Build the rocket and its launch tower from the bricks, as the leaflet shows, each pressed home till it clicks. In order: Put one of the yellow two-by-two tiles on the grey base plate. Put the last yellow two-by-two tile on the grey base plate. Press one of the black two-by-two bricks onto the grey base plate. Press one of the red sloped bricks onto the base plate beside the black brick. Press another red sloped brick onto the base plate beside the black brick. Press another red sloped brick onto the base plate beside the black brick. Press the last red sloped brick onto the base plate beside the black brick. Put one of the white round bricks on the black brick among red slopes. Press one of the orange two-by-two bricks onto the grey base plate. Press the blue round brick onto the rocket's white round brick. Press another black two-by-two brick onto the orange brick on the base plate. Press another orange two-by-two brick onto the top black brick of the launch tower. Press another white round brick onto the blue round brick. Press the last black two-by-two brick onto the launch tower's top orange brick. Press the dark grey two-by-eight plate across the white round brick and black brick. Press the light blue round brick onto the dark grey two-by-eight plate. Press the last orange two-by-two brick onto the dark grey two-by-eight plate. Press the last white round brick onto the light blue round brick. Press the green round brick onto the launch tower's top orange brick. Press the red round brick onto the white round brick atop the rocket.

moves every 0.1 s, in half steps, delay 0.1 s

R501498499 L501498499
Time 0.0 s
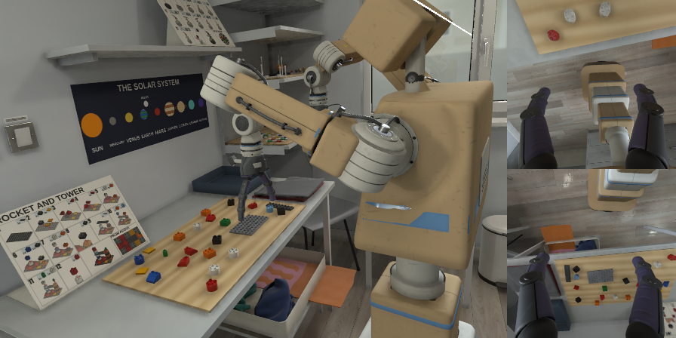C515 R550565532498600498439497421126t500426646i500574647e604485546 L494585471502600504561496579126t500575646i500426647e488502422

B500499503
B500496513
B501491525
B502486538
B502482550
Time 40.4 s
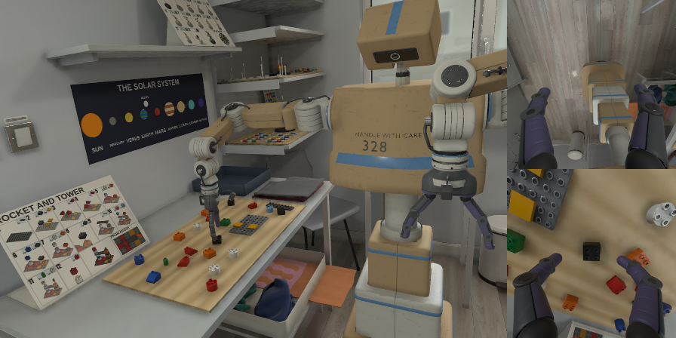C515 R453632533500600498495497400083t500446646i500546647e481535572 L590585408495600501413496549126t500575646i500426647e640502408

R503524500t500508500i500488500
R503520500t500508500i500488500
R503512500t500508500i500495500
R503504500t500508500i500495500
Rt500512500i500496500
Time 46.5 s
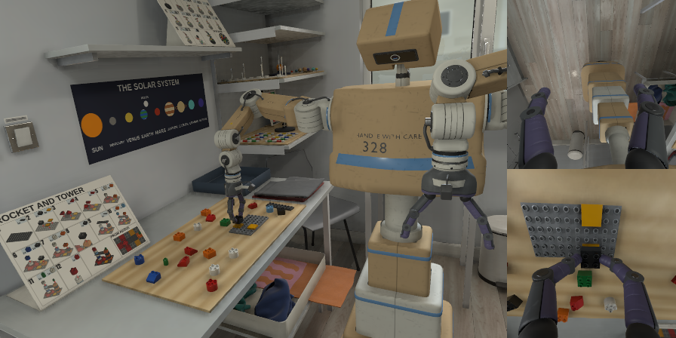C515 R473631558498600498452497412026t500477647i500519648e501527593 L590585408496600501413496549126t500575646i500426647e640503408

R562500469t500515495i500476490e500508503
R554500476
R539502482
R521506491
R508508497
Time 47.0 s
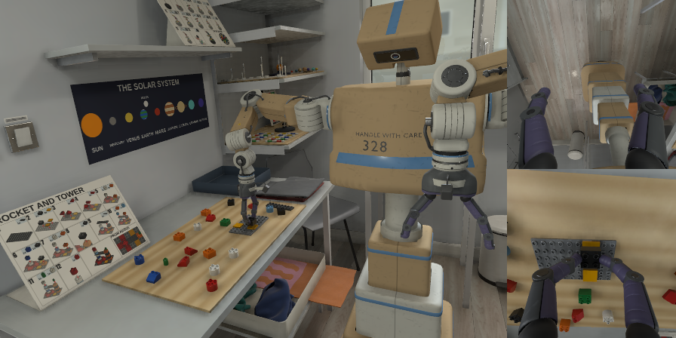C515 R485631552497600498452497413026t500477647i500519648e500528594 L590585408496600501413496549126t500575646i500426647e640502408

R503510500
R501510502
R501510502
R501512502
hold
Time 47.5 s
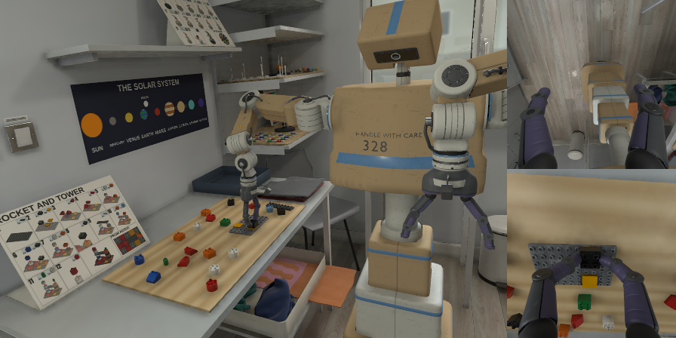C515 R486634551498600498452497413026t500477647i500519648e499528593 L591585408495600501413496549126t500575646i500426647e640502408

R501504502
R501498502
R501490502
R501482502
R504476502
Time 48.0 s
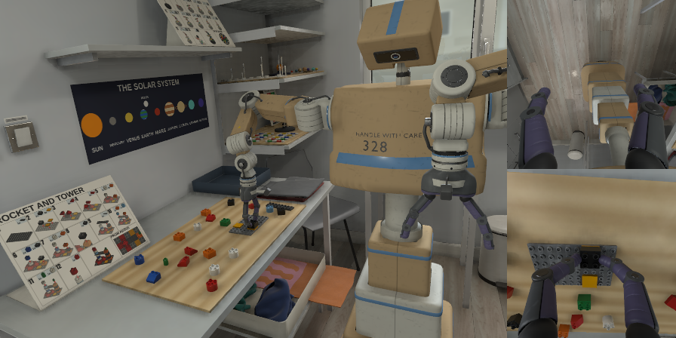C515 R485633551498600498452497413026t500477647i500519647e499528593 L590585408496600501413496549126t500575646i500426647e640502408

R504482502
hold
hold
hold
R503494520
R504490545
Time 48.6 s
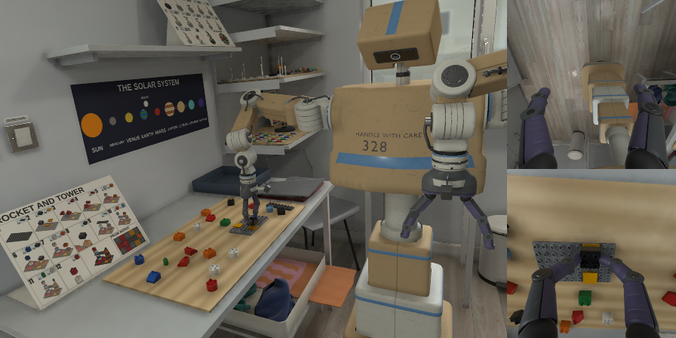C515 R486631551498600498452497413026t500477647i500519647e500527593 L590585408496600501413496549126t500575646i500426647e640502408

R504492570e555486536
R504498580e561488536
R504504568
R504506545501500502500
R502504519
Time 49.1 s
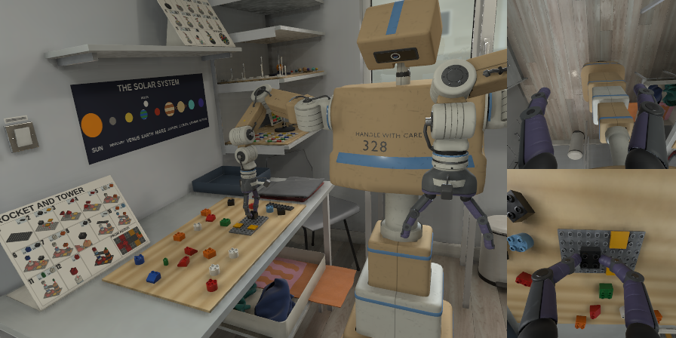C515 R486631568498600497452496412026t500477647i500519647e513524601 L591585408495600501413496549126t500575646i500426647e640502408

hold
R501498502
hold
Rt500518494i500474489
R503502500t500522492i500469485
R501506502499498498500i500468485
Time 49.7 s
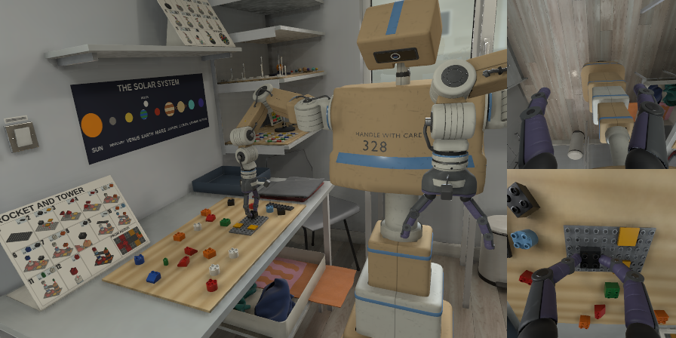C515 R486632569497600498452497413025t500477647i500519647e513524601 L590585408496600501413496549126t500575646i500426647e640502408

R501506502
R502504499t500522492
R502500499
hold
hold
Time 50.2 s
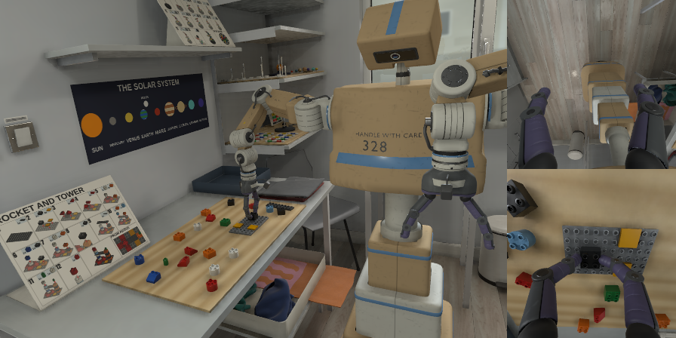C515 R486634569498600497452497412025t500477647i500519647e513525601 L590585408496600501413496549126t500575646i500426647e640502408

hold
R503498500
hold
R503500500
R503502500
R503502500
R503502500
R503502500
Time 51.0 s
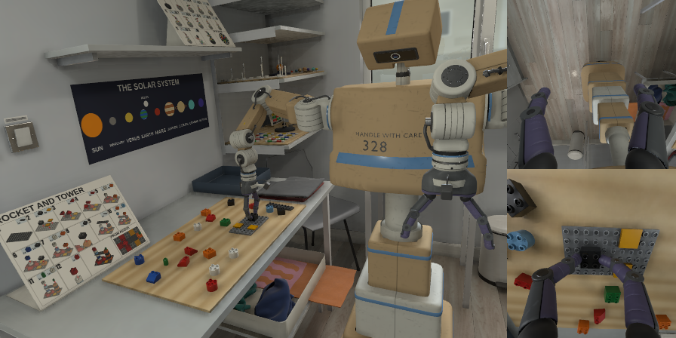C515 R486634569498600497452497412025t500477647i500519647e512525601 L590585408496600501413496549126t500575646i500426647e640502408

hold
R503500500t500520492i500473487
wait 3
Rt500518493i500476489
Rt500508497i500490496
Rt500497499i500506499
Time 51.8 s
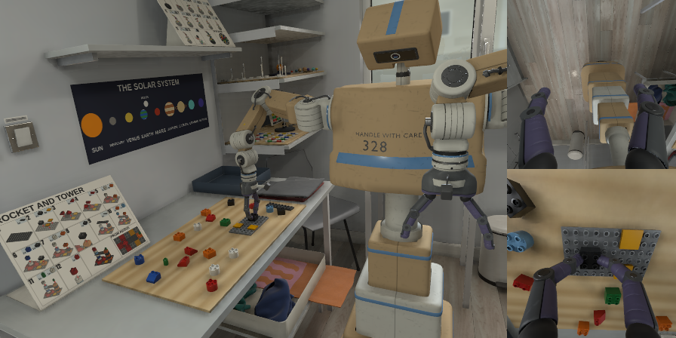C515 R486635569498600497452497412019t500480646i500515646e512526601 L590585408496600501413496549126t500575646i500426647e640502408

Rt500493500i500511500
Rt500492500i500512500
hold
Rt500498500i500503500
hold
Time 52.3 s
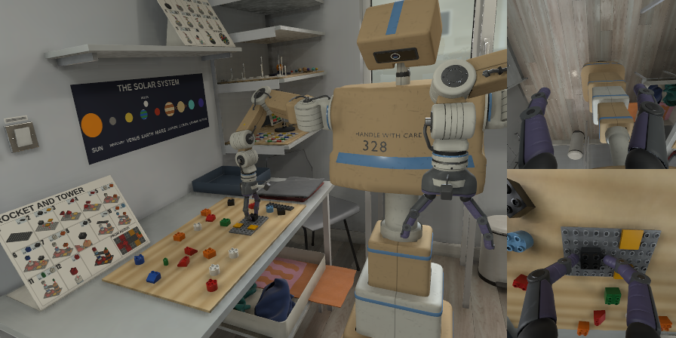C515 R486635569498600497452497412040t500471646i500528646e512526601 L590585408496600501413496549126t500575646i500426647e640502408

Rt500501500i500499500
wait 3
R503482500
R502468503
R509468518
R517480532
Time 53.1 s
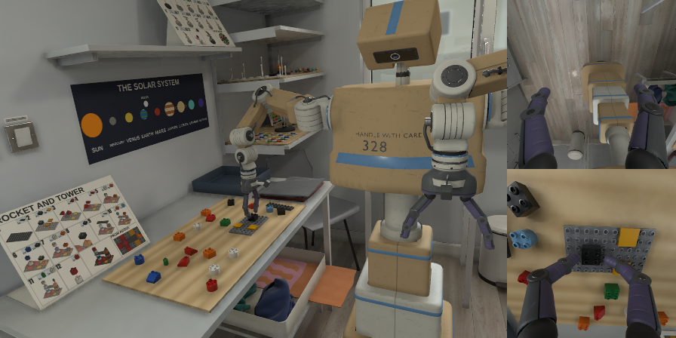C515 R486631569498600497452497412039t500472646i500527646e513524601 L590585408496600501413496549126t500575646i500426647e640502408

R516492533e529496511
R513500523
R506506511
R502508503
R503510500
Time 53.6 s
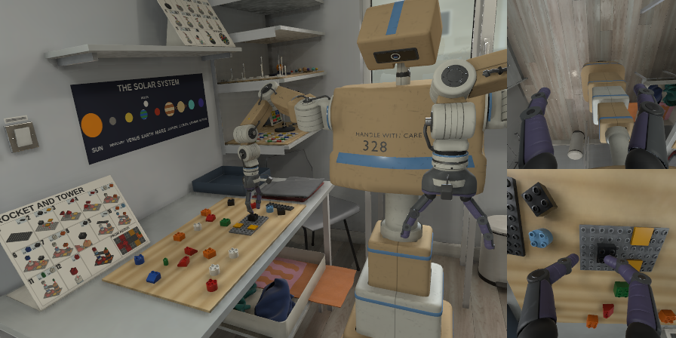C515 R489631575498600497452496412039t500472646i500527646e519522603 L590585408496600501413496549126t500575646i500426647e640502408

R503510500
R504510502
R504512502502500499500
R502512503
hold
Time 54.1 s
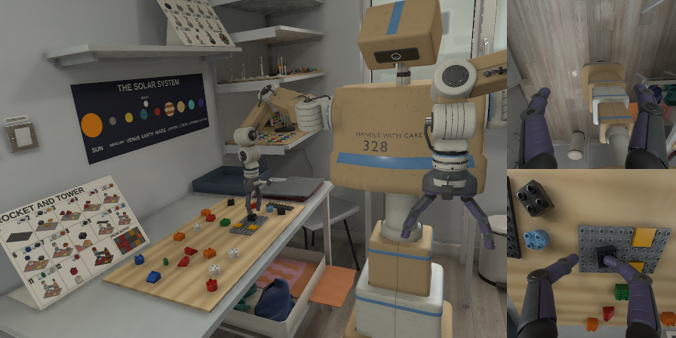C515 R488633575498600497452496412037t500472646i500526645e518524603 L591585408495600501413496549126t500575646i500426647e640502408

R505502504
R505496504
R504490502
R503486500
R503488500
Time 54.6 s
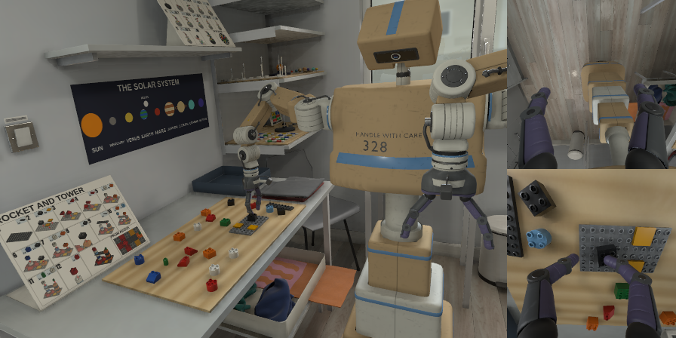C515 R489632575498600497452497412038t500472646i500527646e519523603 L590585408496600501413496549126t500575646i500426647e640502408

hold
hold
R503496500
R502496499500498500500t500499500
R495494486500488500500
R488492474500476500500
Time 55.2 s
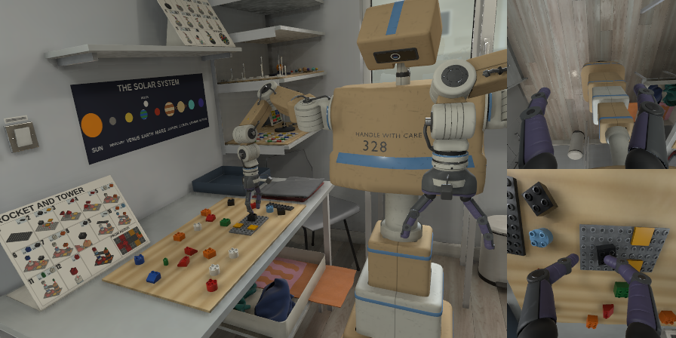C515 R488631574498600498455497411039t500472646i500527646e517522602 L590585408495600501413496549126t500575646i500426647e640502408

R484492469500472500500
R485494474500476500500
R492498486
R499498496501496502500
hold
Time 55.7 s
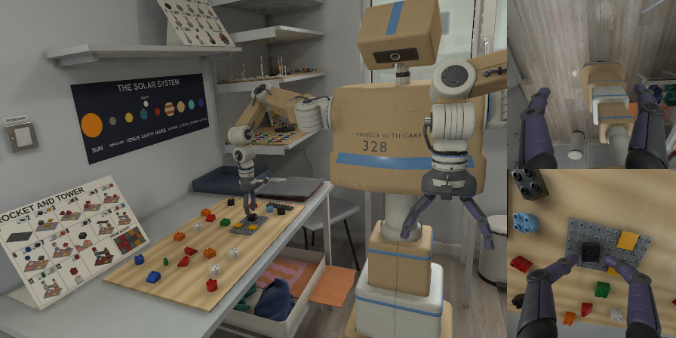C515 R485630569499600498470498405040t500471646i500527646e512522600 L590585408496600501413496549126t500575646i500426647e640502408

hold
R502514503
R502528503e489524499
R503526500
R503514500
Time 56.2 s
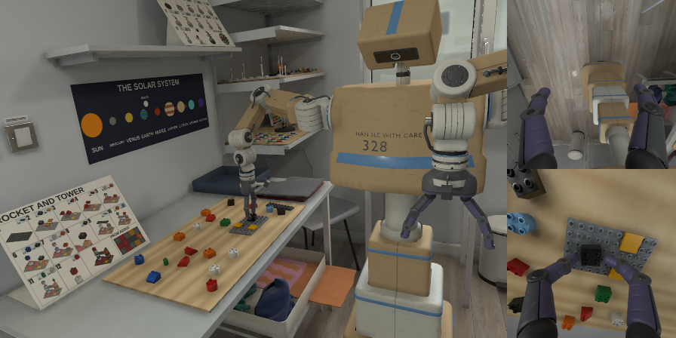C515 R485635569499600498470498405040t500471646i500527646e511525600 L590585408495600501413496549126t500575646i500426647e640502408

hold
hold
hold
Rt500512500i500489500
Ri500488500
Rt500512500i500488500
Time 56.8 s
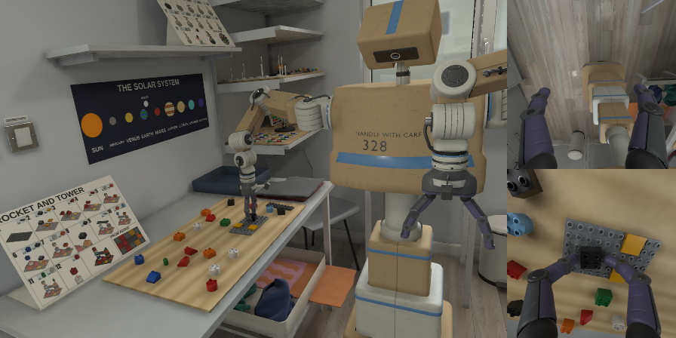C515 R485636569499600498470498405035t500474646i500525647e510526600 L590585408495600501413496549126t500575646i500426647e640502408

Rt500503499i500495499
Rt500509497i500488496
Rt500513495i500481493
Rt500514495
Ri500482493
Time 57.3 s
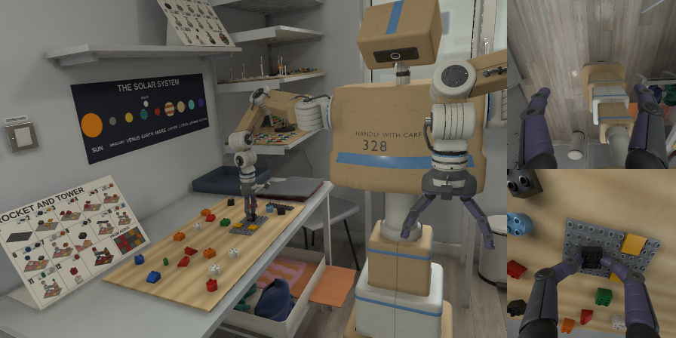C515 R485635569499600498470498405021t500481646i500519647e510526600 L590585408496600501413496549126t500575646i500426647e640502408

hold
hold
R502494499
R503490500
R503486500
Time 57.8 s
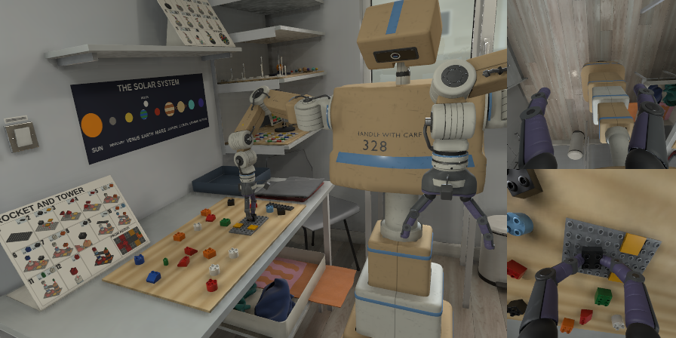C515 R485635569499600498470498405020t500482646i500519647e510526600 L590585408496600501413496549126t500575646i500426647e640502408

R501486502
R504488502
R504490502
R503492500
hold
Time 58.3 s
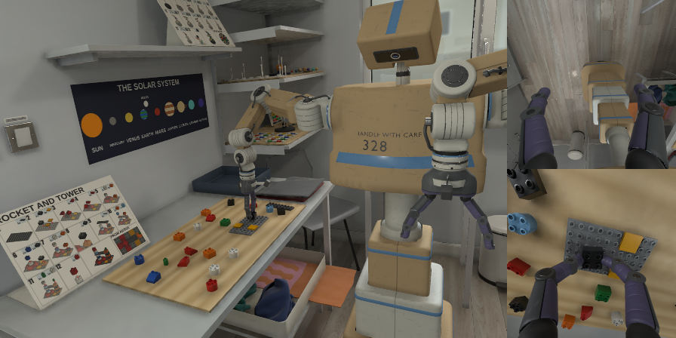C515 R485633569499600498470498405023t500481646i500521647e511524600 L590585408496600501413496549126t500575646i500426647e640502408

hold
R505502504497520500500t500515494i500475490
R508506507496538498500t500519492i500469487
R508506507497532500500t500520492
R505504504
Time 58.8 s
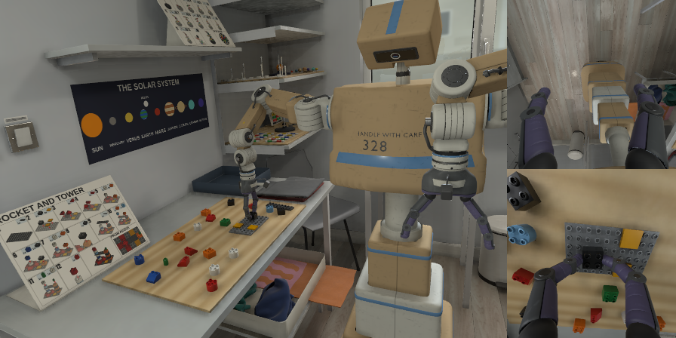C515 R486634570499600497455497411025t500480646i500522647e512524601 L590585408496600501413496549126t500575646i500426647e640502408

hold
R502498499
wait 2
R503500500500502500500
R503502500
R500502500
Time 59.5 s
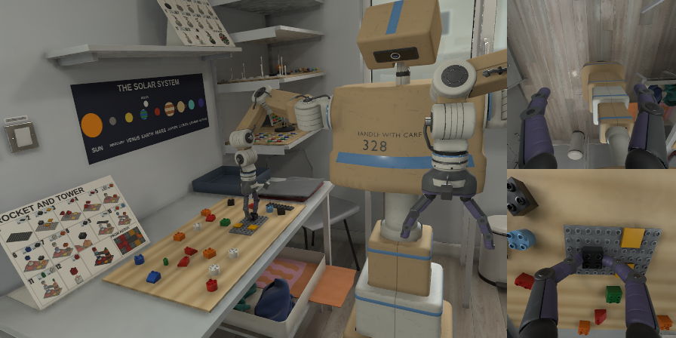C515 R486635570499600497452496412025t500480647i500522647e512525601 L590585408496600501413496549126t500575646i500426647e640502408

R500500500
R501498502
R504498505
R505498504
R507498499
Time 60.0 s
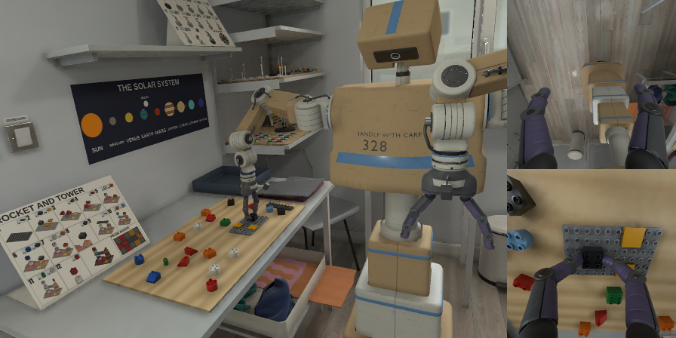C515 R486635570499600497452496412025t500480647i500522647e512525601 L590585408496600501413496549126t500575646i500426647e640502408

hold
R502498499
hold
R501500502
R501502502
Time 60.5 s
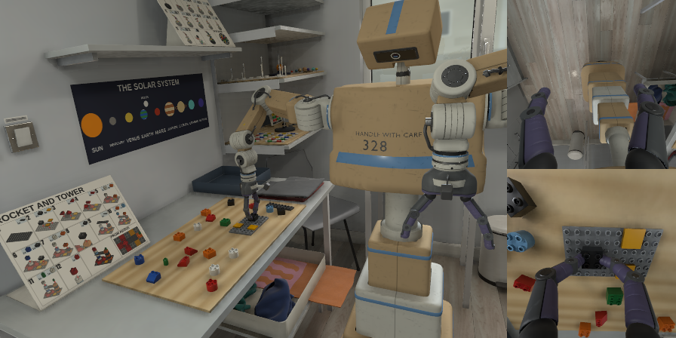C515 R486635570499600497452497412019t500483646i500518647e512525601 L590585408495600501413496549126t500575646i500426647e640502408

hold
hold
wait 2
Rt500516493i500476489
Rt500506497i500489495
Rt500494499i500503499
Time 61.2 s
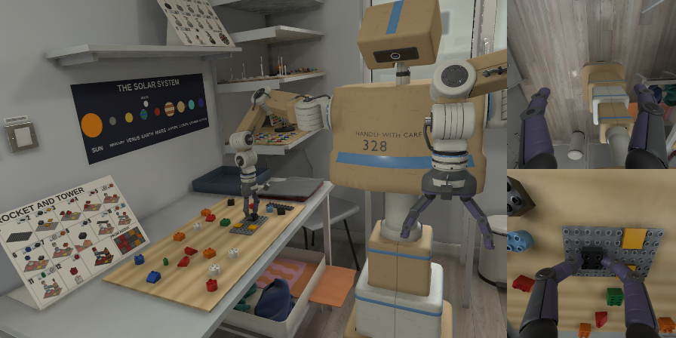C515 R486636570499600497452496412019t500483646i500518647e512526601 L590585408496600501413496549126t500575646i500426647e640502408

R503498500t500490500i500509500
Rt500491501i500510501
hold
Rt500499500i500502500
hold
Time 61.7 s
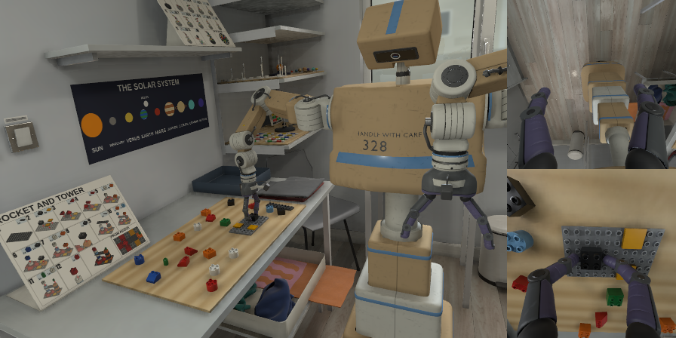C515 R486636570499600497452496412038t500472646i500527646e512526601 L590585408496600501413496549126t500575646i500426647e640502408

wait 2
R503482500e507500502
R504468505
R511466517
R516474528
R516488528
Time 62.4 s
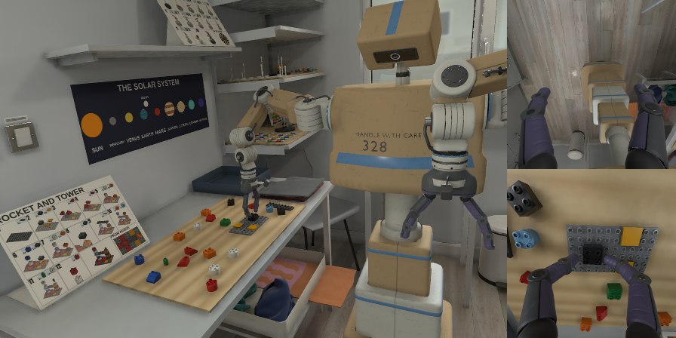C515 R486632571499600497452496412038t500472646i500527646e515524602 L590585408496600501413496549126t500575646i500426647e640502408

R513500520
R509508511
R504508505
R501510502
R503510500
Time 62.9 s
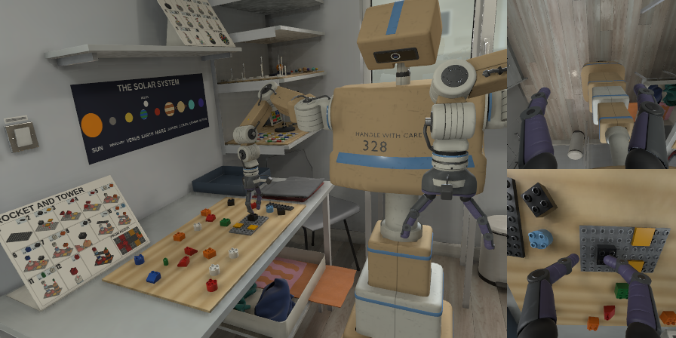C515 R489632575499600497452496412038t500472646i500527646e519523603 L590585408496600501413496549126t500575646i500426647e640502408

R503510500
R503512500
hold
Ri500502502
R504500502i500503503
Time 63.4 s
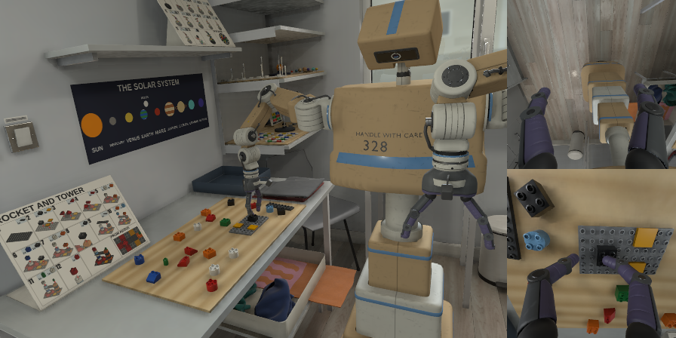C515 R489634575498600496452496412036t500472646i500525644e518524603 L591585408495600501413496549126t500575646i500426647e640502408

R504494502i500504503
R503488500i500504503
R502482499i500504502
R503484500i500501500
Ri500499499
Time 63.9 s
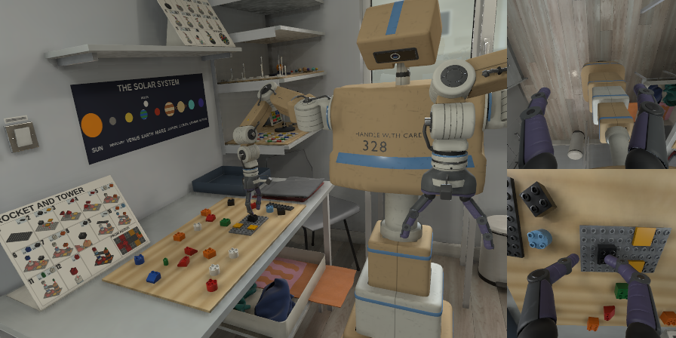C515 R489631575499600497452496412040t500472646i500529648e519523603 L590585408496600501413496549126t500575646i500426647e640502408

hold
hold
R490484503500498500500t500499500
R474472505500490500500
R453474511500466500500
R438486515498442501500
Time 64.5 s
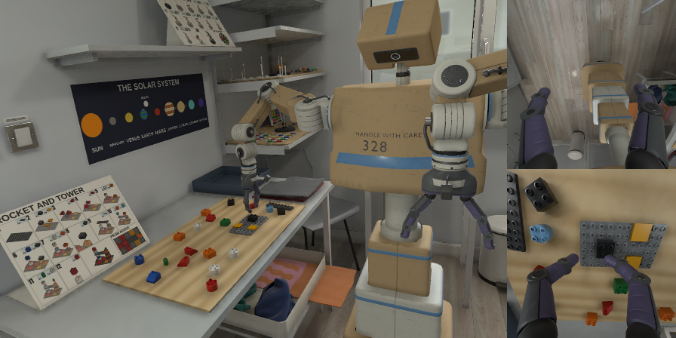C515 R486629576499600497454497411039t500472646i500527647e518520602 L590585408495600501413496549126t500575646i500426647e640502408

R431494515498426501500e456502479
R433498514501420502500e454506477
R438500515501420502500
R441498515501422502500
R440498514500420503500
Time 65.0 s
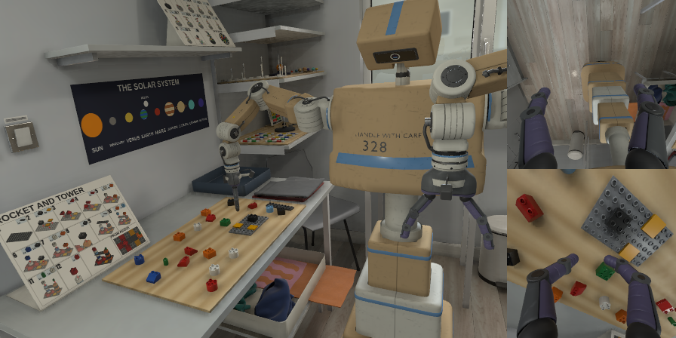C515 R470628579501600496514496401039t500472646i500527647e508520597 L590585408496600501413496549126t500575646i500426647e640502408

R441498513500422503500
R438500515501420504500
R438500515501424504500
R438498515501428502500
R444498513501440502500
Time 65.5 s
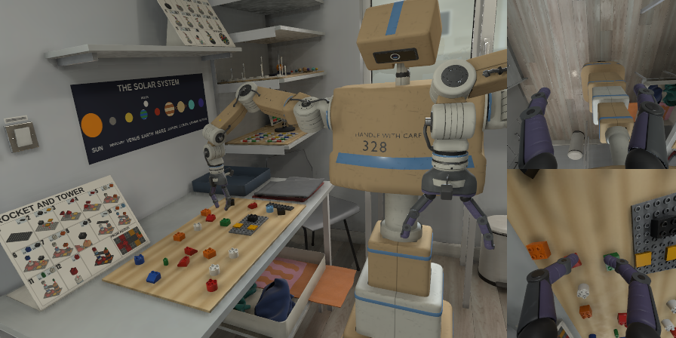C515 R453628584502600497579496439039t500472646i500527647e494521586 L590585408495600501413496549126t500575646i500426647e640502408

R456502509500462503500
R471504508500480503500
R486502505
R497498502501498502500
hold
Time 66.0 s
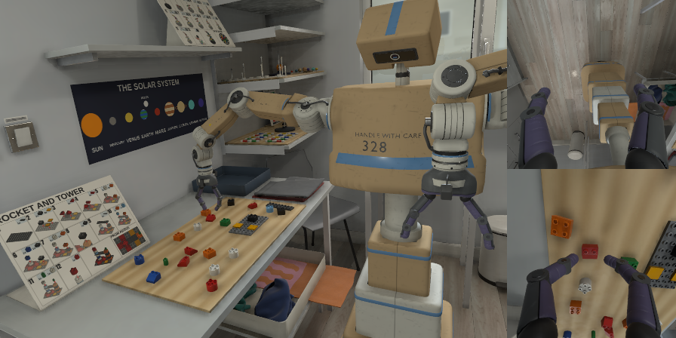C515 R444629586503600497592497460039t500472646i500527647e489524582 L590585408495600501413496549126t500575646i500426647e640502408

R503496500
R503500500
R500516500
R499532498
R499534498501500502500
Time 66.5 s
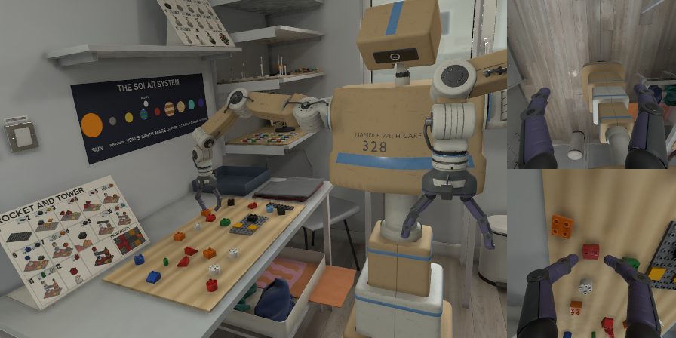C515 R444631586502600498592497460039t500472646i500527647e489525582 L590585408495600501413496549126t500575646i500426647e640502408

R503526500
R503516500
R503508500500500500500
R503502500
hold
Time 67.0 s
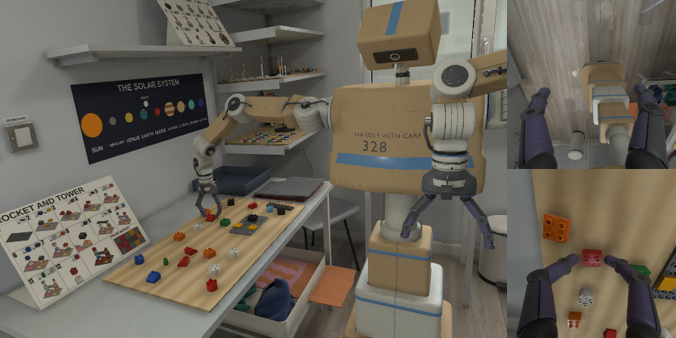C515 R444638586502600498592497460039t500472646i500527647e486529580 L590585408495600501413496549126t500575646i500426647e640502408

hold
Rt500506500i500494500
Rt500512500i500488500
Rt500512500i500487500
Rt500502500i500496499
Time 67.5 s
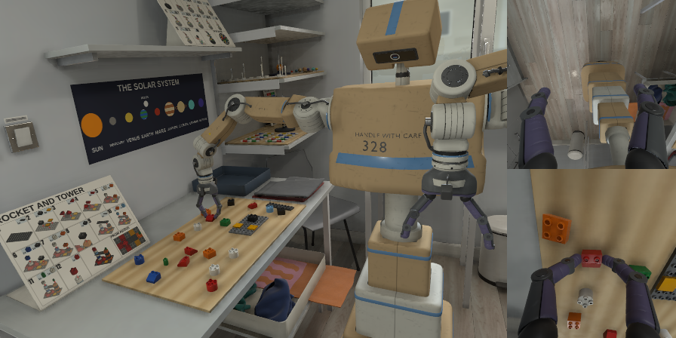C515 R444638586502600498592497460026t500479646i500521647e486529580 L590585408496600501413496549126t500575646i500426647e640502408

Rt500507497i500489496
Rt500513495i500482493
Rt500514495i500481493
Rt500513496
hold
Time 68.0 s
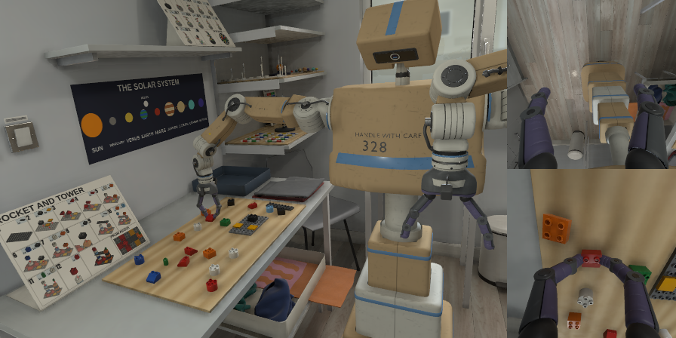C515 R444638586502600498592497460020t500481646i500518646e486529580 L590585408496600501413496549126t500575646i500426647e640502408

hold
R504478499
R512458496
R539448482500502500500
R569452465500504500500e545456541
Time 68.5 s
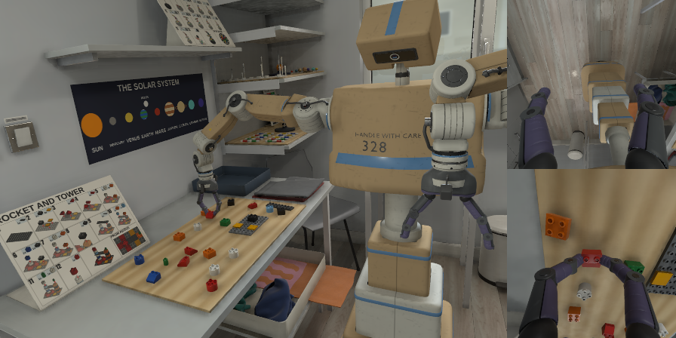C515 R445633585502600498592498460021t500481646i500518647e488526581 L590585408496600501413496549126t500575646i500426647e640502408

R592468452499506498500
R604486445499506498500
R607496445500506497500
R604496445498506497500
R593498451498506497500
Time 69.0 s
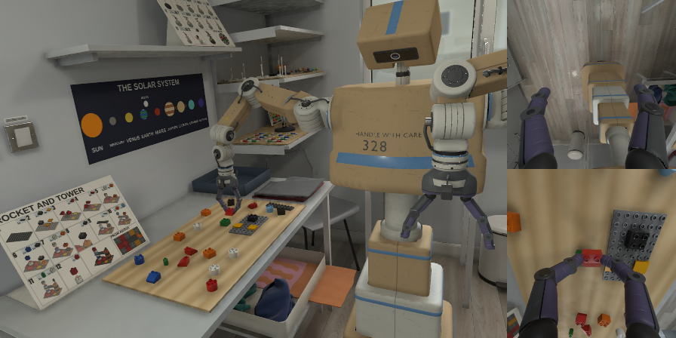C515 R469628572502600499590498455024t500480647i500520647e500516591 L590585408496600501413496549126t500575646i500426647e640502408

R579500459
R558504470499502498500e505506506
R537506482
R519504492
R509500498499500498500
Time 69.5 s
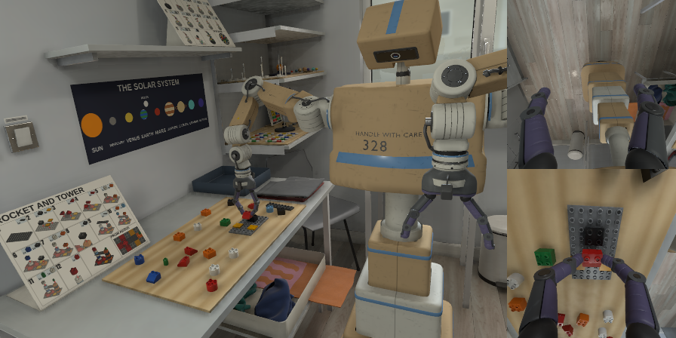C515 R484629563503600498588497453026t500479647i500522647e503515593 L590585408496600501413496549126t500575646i500426647e640502408

hold
hold
R501512502t500516494i500474490
R501524502t500520492i500469487
R501524502503500500500i500469486
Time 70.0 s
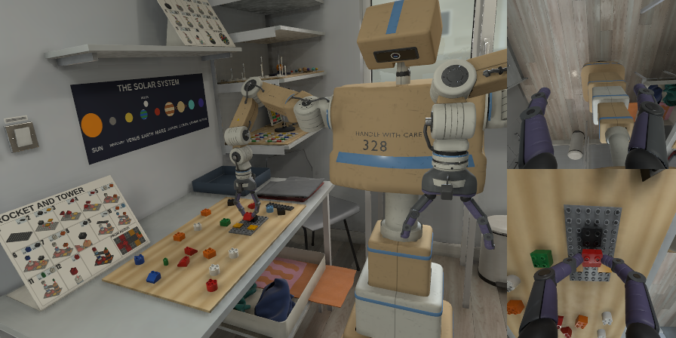C515 R484631563503600498588496453025t500479647i500522647e503516593 L590585408495600501413496549126t500575646i500426647e640502408

R502514503
R504506505
R504502502
R503500500
hold
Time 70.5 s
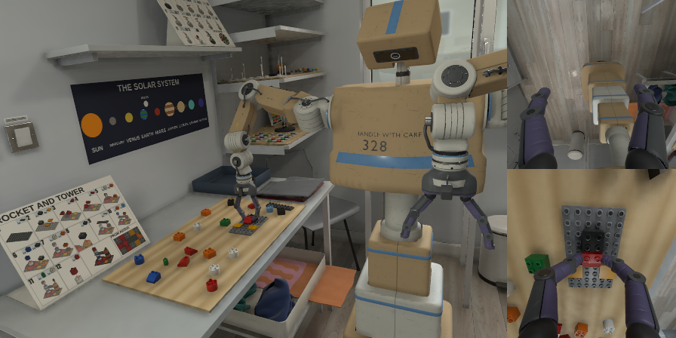C515 R484634564503600499588497453025t500480647i500521647e500519592 L590585408495600501413496549126t500575646i500426647e640502408

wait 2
R503500500498502501500
R504502502
R504502502500502503500
R503502500t500518492i500474488
R503502500
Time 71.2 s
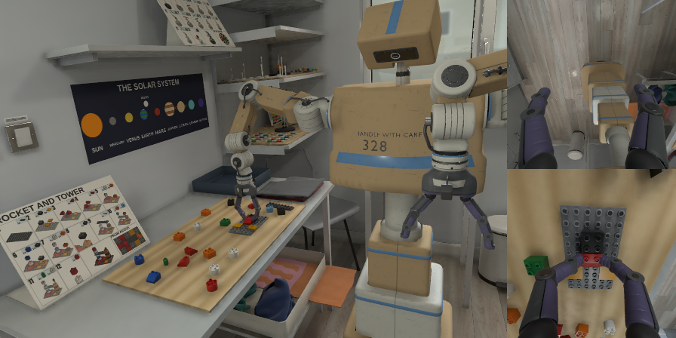C515 R484635564502600498588497452019t500482646i500517646e500519592 L590585408496600501413496549126t500575646i500426647e640502408

R503502500
hold
hold
hold
Rt500513495i500480492
Rt500504499i500493498
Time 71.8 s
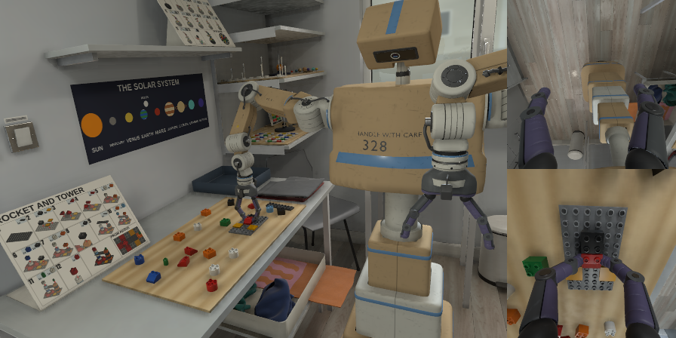C515 R484636564502600498588497452019t500482646i500518646e500519592 L590585408496600501413496549126t500575646i500426647e640502408

Rt500496500i500503500
R501498502t500491500i500509500
Rt500492500i500508500
hold
hold
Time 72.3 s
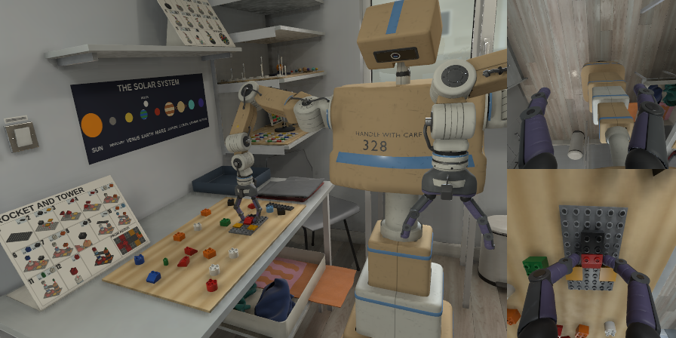C515 R484636564502600498588497452037t500473646i500526646e500519592 L590585408496600501413496549126t500575646i500426647e640502408

hold
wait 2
R503482500
R500466500
R486464505
R473472514
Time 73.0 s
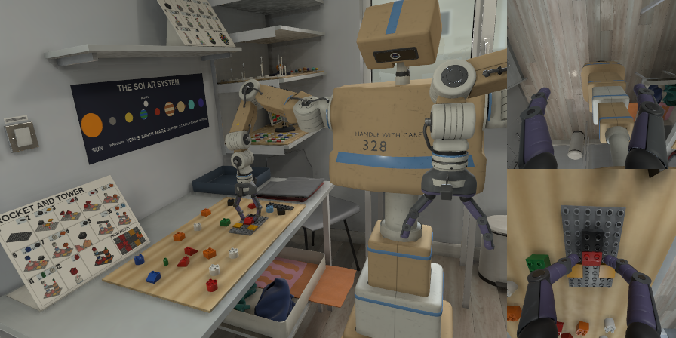C515 R484633564502600498588497452039t500472646i500527647e501518592 L590585408496600501413496549126t500575646i500426647e640502408

R471488512
R479500509
R489508506
R498508504
R503508500
